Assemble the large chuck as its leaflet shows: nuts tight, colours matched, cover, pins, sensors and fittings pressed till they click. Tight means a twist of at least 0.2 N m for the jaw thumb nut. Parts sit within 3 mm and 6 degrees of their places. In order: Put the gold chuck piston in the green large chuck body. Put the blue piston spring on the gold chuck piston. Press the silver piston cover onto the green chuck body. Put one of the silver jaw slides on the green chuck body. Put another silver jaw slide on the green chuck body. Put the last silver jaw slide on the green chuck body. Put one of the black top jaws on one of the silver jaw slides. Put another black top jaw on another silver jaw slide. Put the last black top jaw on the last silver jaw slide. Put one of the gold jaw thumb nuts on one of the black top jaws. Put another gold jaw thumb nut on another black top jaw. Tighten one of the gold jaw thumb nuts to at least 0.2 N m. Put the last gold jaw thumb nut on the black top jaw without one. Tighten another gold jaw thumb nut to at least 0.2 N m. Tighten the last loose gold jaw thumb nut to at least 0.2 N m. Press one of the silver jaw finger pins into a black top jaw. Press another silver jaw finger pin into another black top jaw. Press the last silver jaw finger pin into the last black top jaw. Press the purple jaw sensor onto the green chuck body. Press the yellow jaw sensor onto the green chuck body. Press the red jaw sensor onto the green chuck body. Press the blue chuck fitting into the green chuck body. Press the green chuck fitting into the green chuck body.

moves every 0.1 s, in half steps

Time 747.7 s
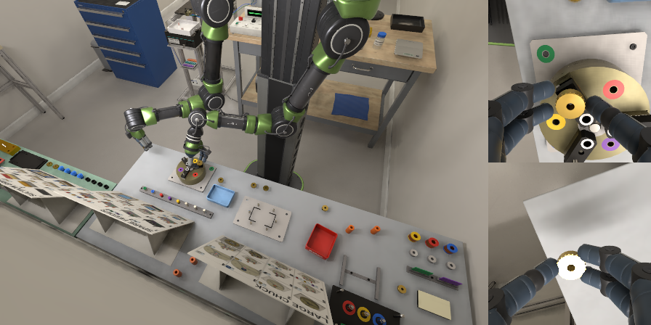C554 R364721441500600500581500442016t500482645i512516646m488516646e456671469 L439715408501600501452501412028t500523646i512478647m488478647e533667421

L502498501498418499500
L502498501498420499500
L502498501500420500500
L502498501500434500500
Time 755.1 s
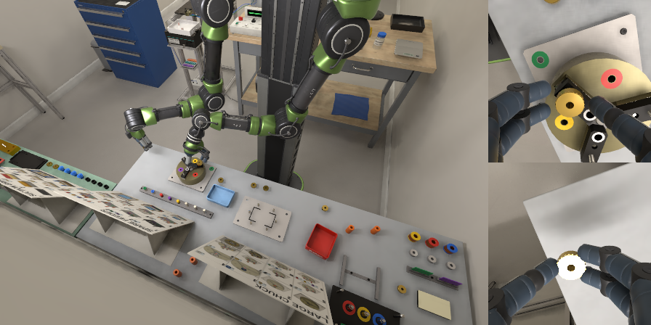C554 R364721441500600500581500442016t500482645i512516646m488516646e456671469 L439714408500600501430500428034t500526645i512475647m488475647e537668420

L502498501500454500500
L503498499500454500500
L503500499500454500500
L503498499498454499500
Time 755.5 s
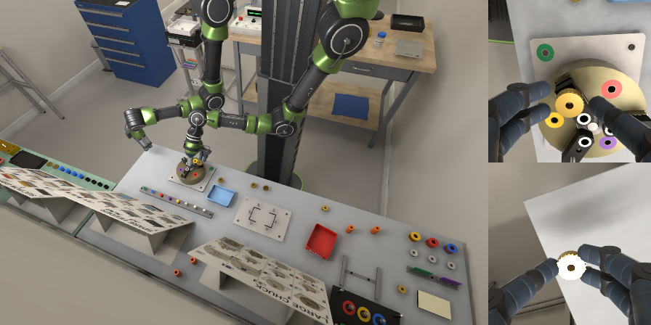C554 R364721441500600500581500442016t500482645i512516646m488516646e456671469 L438714408500600501451501413034t500526645i512475647m488475647e533667421

L504498500498456499500
L504498500500456500500
L503498499500456500500
L503498499500454500500
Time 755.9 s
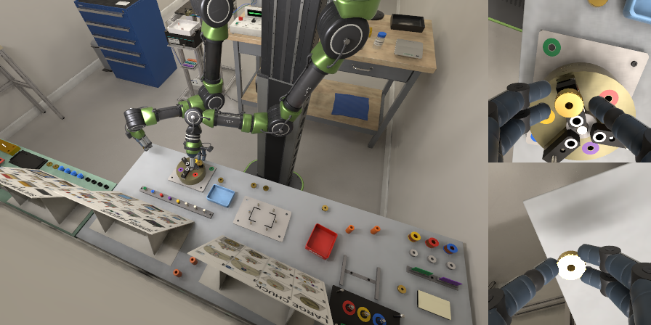C554 R364721441500600500581500442016t500482645i512516646m488516646e456671469 L439714408500600501475501403034t500526645i512475647m488475647e529666421

L503498499500454500500
L504498502500454500500
L504498502500456500500
L504498502498458499500
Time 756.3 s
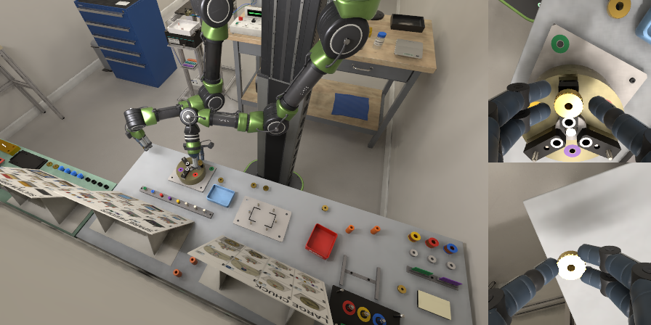C554 R364721441500600500581500442016t500482645i512516646m488516646e456671469 L439714408499600501502501400034t500526645i512475647m488475647e525664422

L503498499499470497500
hold
L503498499500494500500
hold
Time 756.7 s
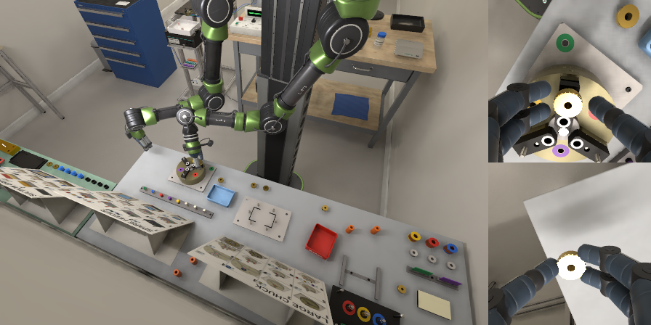C554 R364721441500600500581500442016t500482645i512516646m488516646e456671469 L439714408500600500515500401034t500526645i512475647m488475647e522662422

hold
hold
L504500502
Re496492498 Le498492499
Re498484499 Le498484499
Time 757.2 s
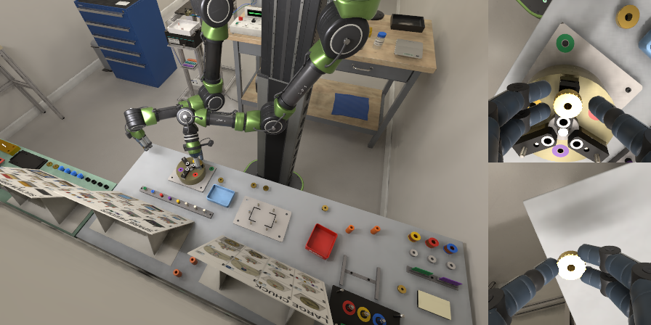C554 R364721441500600500581500442016t500482645i512516646m488516646e456671469 L439714408500600500515500401034t500526645i512475647m488475647e523662422

Re498476499 L502500501e498474499
R503500499e498468499 Le498466499
Re498462499 Le496460498
Re498454499 Le496454498
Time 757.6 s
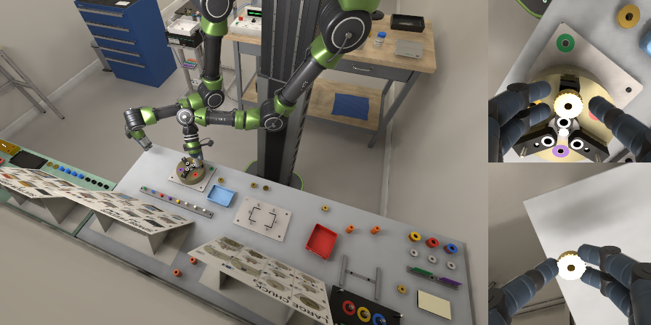C554 R364721441500600500581500442016t500482645i512516646m488516646e456667469 L439714408500600500515500401034t500526645i512475647m488475647e523658422

R504498502e498450499 Le496448500
Re496446498 Le494444499
Re495446497 Le494442499
Re493446497 Le491442500
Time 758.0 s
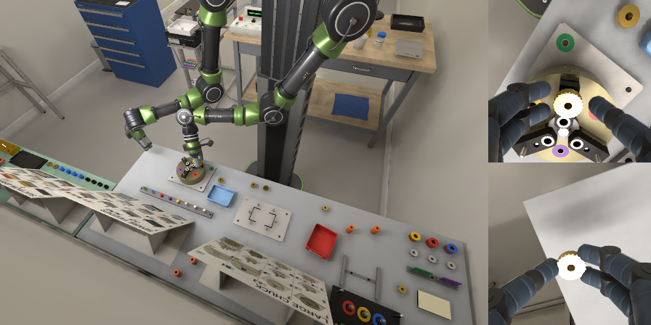C554 R364721441500600500581500442016t500482645i512516646m488516646e456658469 L439714408500600500515500401034t500526645i512475647m488475647e522649422

Re493448497 Le491446500
Re491452496 Le489450499
R502496501e491458496 Le489456499
Re493466497 L502496501e491462500
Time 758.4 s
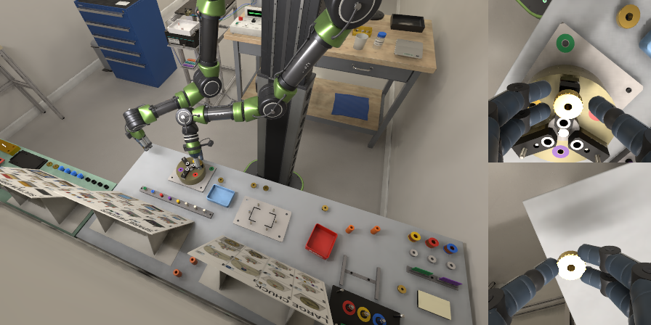C554 R364721441500600500581500442016t500482645i512516646m488516646e455650469 L439715408500600500515500401034t500526645i512475647m488475647e521640422

Le492472498
hold
hold
hold
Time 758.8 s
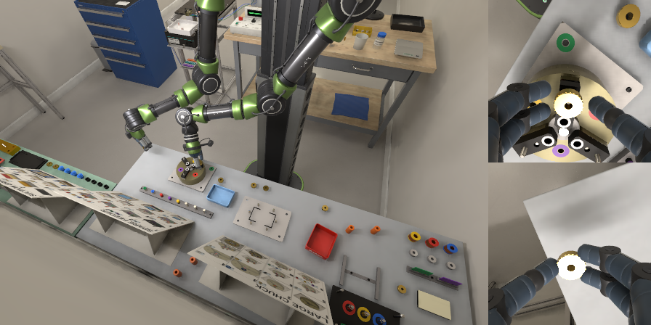C554 R364721441500600500581500442016t500482645i512516646m488516646e454647469 L439714408500600500515500401034t500526645i512475647m488475647e520637422

hold
L504498500500466500500t500499500i500501500
L504498500500434500500
L504496502500408500500
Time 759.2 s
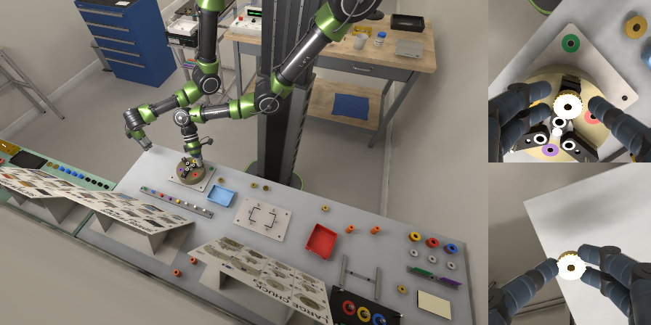C554 R364721441500600500581500442016t500482645i512516646m488516646e454647469 L439714408500600501536501407033t500526645i512475647m488475647e517635422

L504496502500400500500
L504496502501398498500
L504496500501398498500
R504496500 L504496500501398498500
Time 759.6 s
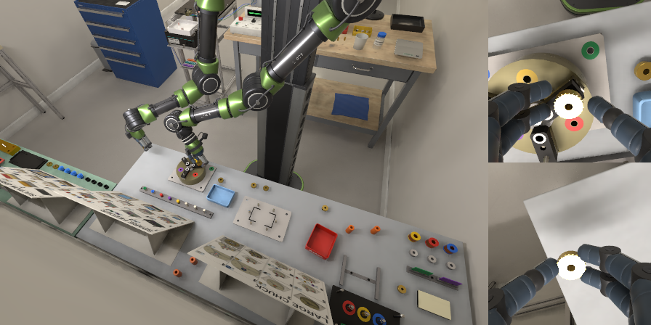C554 R364721441500600500581500442016t500482645i512516646m488516646e455647469 L439714408499600501581501442033t500525645i512475647m488475647e507628420

L504496502501398498500
L504496502501396498500
L504496502501396498500
L504496500500396500500
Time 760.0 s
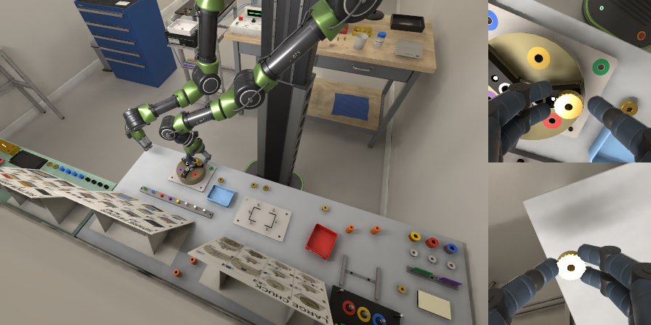C554 R364721441500600500581500442016t500482645i512516646m488516646e455647469 L439714408500600500600500498033t500525645i512475647m488475647e500622415

L504496500500398500500
L504496500500398500500
L504496502501398498500
L504498502501396498500
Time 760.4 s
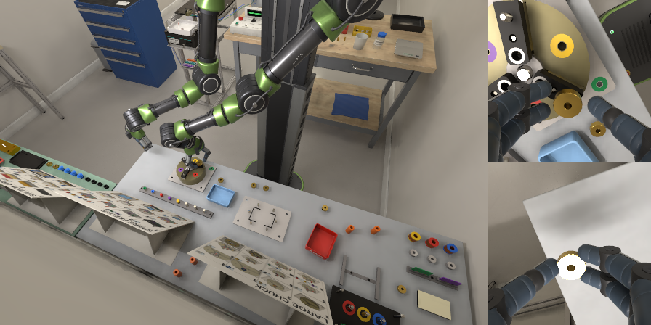C554 R364721441500600500581500442016t500482645i512516646m488516646e455647469 L439714408500600500584500554033t500525645i512475647m488475647e502624411

L502498501502396501500
L504498500502396501500
L504498500502398501500
L504498502500398500500
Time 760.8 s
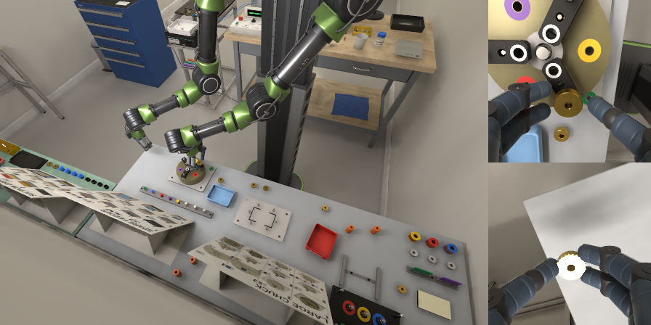C554 R364721441500600500581500442016t500482645i512516646m488516646e455647469 L439714408500600500540500592033t500525645i512475647m488475647e511631409

L504498502500398500500
L504498502500396500500
L504498502502396501500
L504498502502396501500
